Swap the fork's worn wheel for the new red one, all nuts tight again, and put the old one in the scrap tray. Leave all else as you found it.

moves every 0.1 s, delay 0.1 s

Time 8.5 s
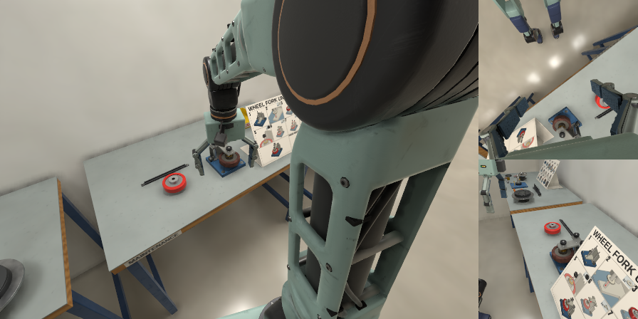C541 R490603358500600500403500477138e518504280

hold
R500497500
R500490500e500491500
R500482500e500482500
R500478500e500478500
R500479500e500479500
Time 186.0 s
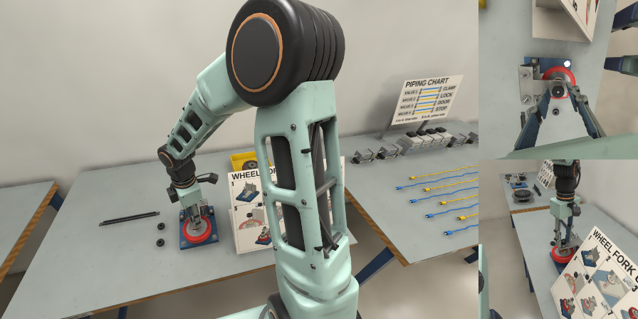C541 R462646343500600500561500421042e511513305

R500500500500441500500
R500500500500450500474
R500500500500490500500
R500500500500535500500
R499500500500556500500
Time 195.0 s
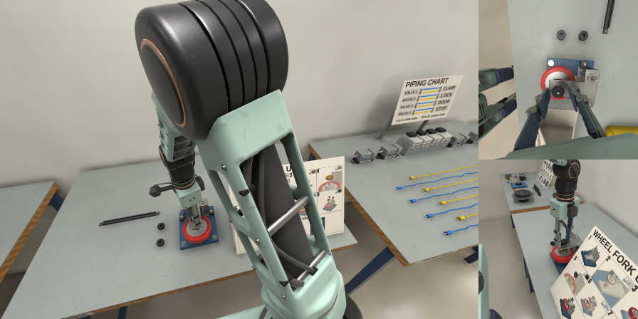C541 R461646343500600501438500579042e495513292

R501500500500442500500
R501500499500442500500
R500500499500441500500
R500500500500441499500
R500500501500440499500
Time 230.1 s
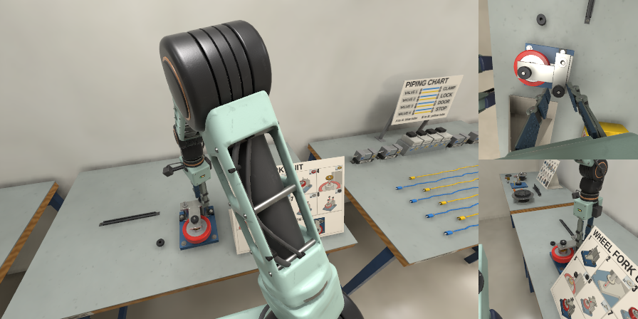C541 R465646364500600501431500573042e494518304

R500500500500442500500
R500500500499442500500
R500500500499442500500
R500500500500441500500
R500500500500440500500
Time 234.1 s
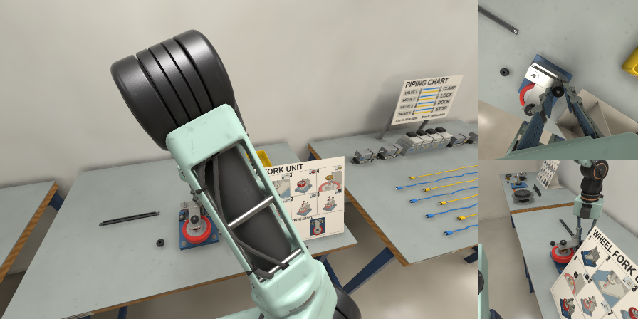C541 R465646364500600500560500580026e484520299

R499499500501512500500
hold
R500499500500500500500
hold
R499499500500495500515
R500499500500474500500
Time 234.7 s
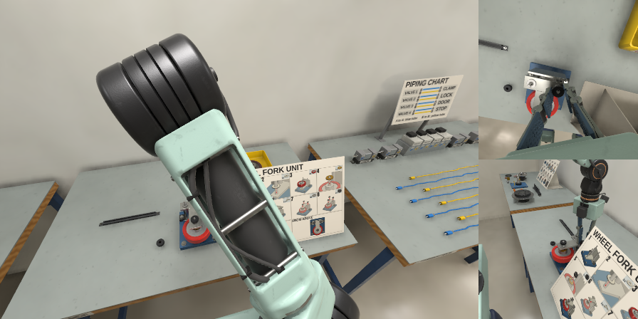C541 R465646364500600500575500566026e482521297

R500500500500453500500
R501501500500443500500
R500500500500441500500
R500499500500440500500
R500500500500442500500
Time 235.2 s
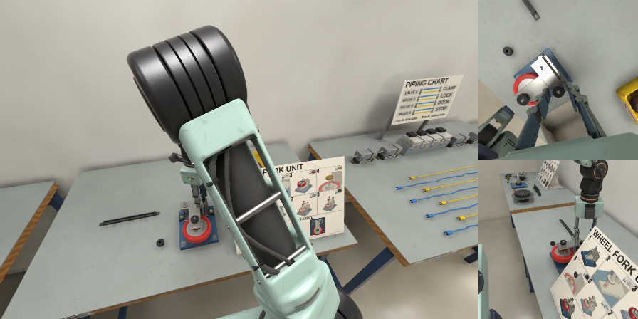C541 R465646364500600500503500600041e488519301

R500500500500441500500
R500500500500441500500
R501500500500442500500
R501500500500441500500
R500500500499440500500
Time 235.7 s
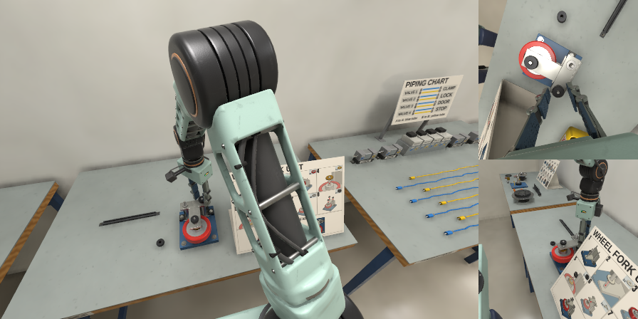C541 R465646364500600501407500537041e498518306

R500500500499440499500
R500500500500441500500
R500500500500441500500
R500500500500441500500
R499500500500441500500
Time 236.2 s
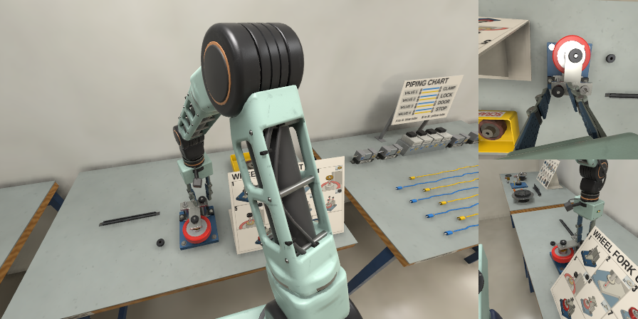C541 R465646364500600500420500441041e503518310

R500500500500441500500
R501500499500441500500
R500500500500442500500e517504511
R500500500500441500500
R500500500500441500500
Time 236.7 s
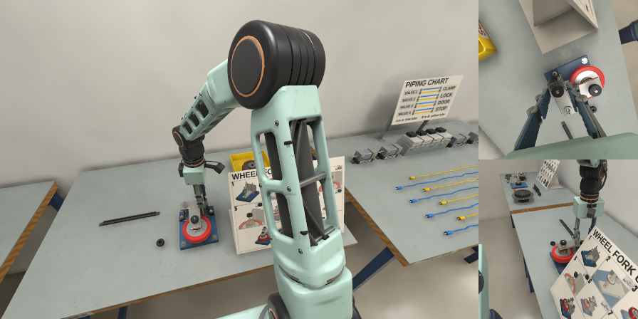C541 R465646364500600501529501404042e513520316

R500500500500441499500
R500500500500441499500
R500501500499450500474
R500501500500490501500
R499500500500535501500
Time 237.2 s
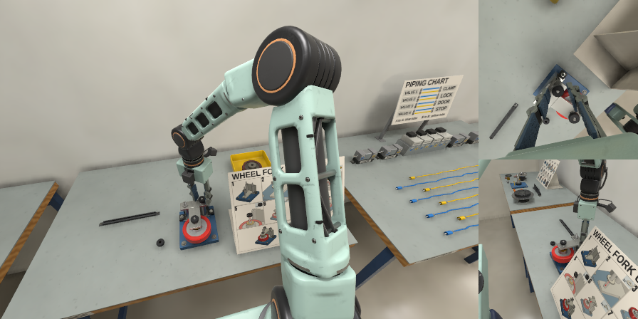C541 R465646364501600500595500469040e520522321

R499500499500556500500
R500500499500559500500
R499499499500561500500
R499499499500560500500
R499499499500559500500
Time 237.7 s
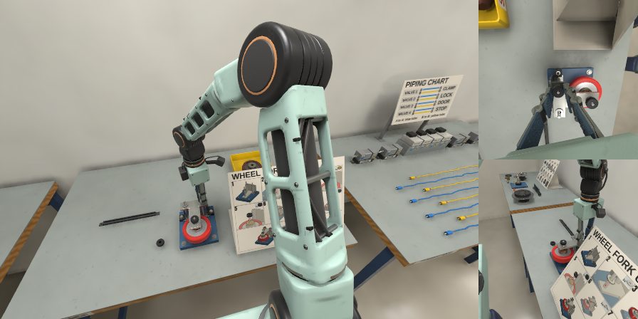C541 R465646364500600500534500406026e513520316

R499499500500559500500
R499499500500559500500
R499499500500559500500
R500499500500559500500
R500499500500560501500
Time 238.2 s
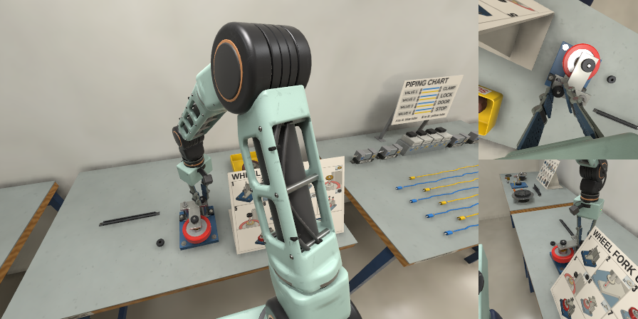C541 R465646364500600500431500428026e505518311

R500499500500559500500
R500499500500559500500
R500499500500559500500
R500499500501559500500
R500499500501559500500
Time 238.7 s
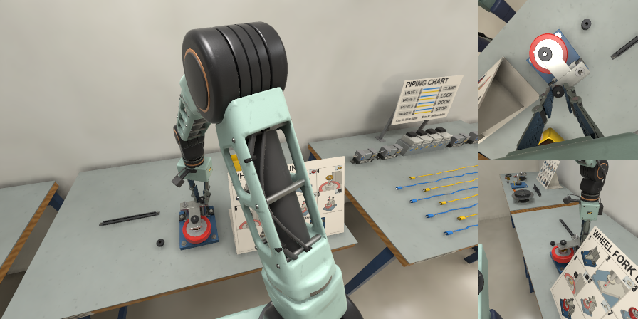C541 R465646364500600500405500531026e497518307

R500499500500559500500
R500499500500560500500
R500499499501560500500
R500500500500492500500
hold
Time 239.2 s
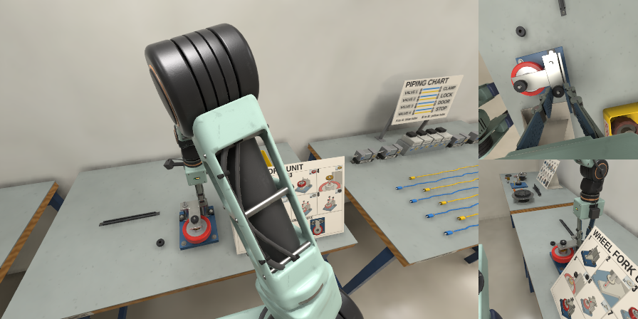C541 R465646364500600500485500599027e490519302

hold
hold
hold
R501500500500518500500
R501500500500535500500
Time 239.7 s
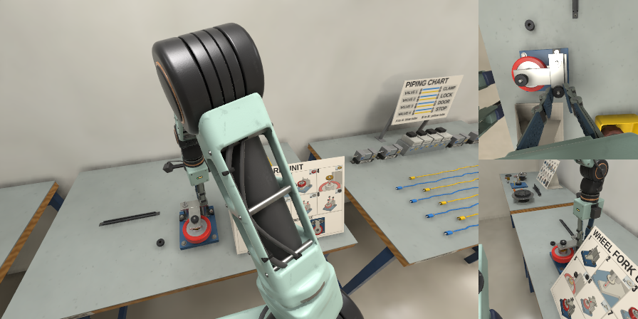C541 R465646364500600500458500591026e492519303

R501500500500542500500
R501500500500543500500
R500500499500543500500
R499500499500539499500
R500500500500526499500
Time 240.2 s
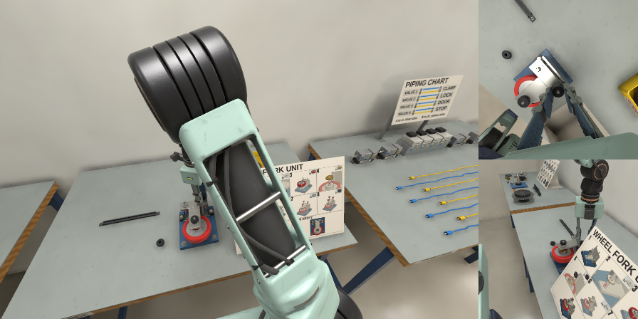C541 R465646364499600500528500596026e487520300

hold
hold
hold
R500500499500501500515
hold
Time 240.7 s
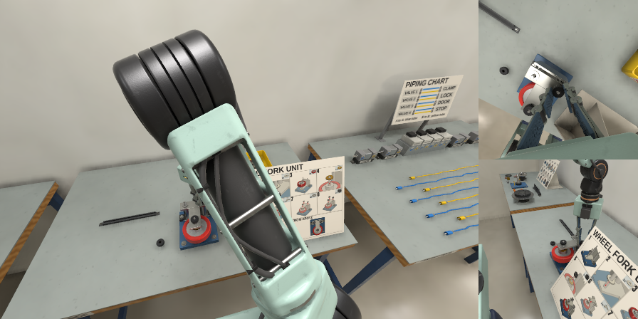C541 R465646364500600500548500588026e485520299

hold
hold
hold
hold
R500491500
R500482500500499500500
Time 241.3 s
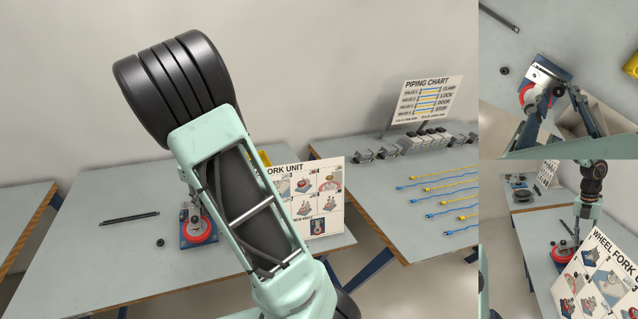C541 R465646364500600500549500587042e485520299

R497477497500495500500
R492477493500489500500
R482480487500475500500
R474485482499461500500
R470491478499452500500
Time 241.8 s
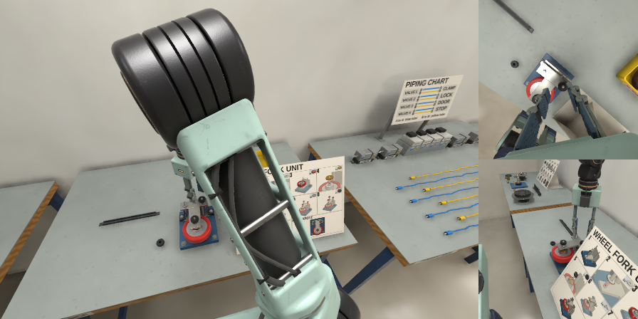C541 R459634360500600500523500597042e490515293

R470497477500448500500
R469502477500447500500
R470507477500448500500
R471512479499448501500
R473516480499447501500
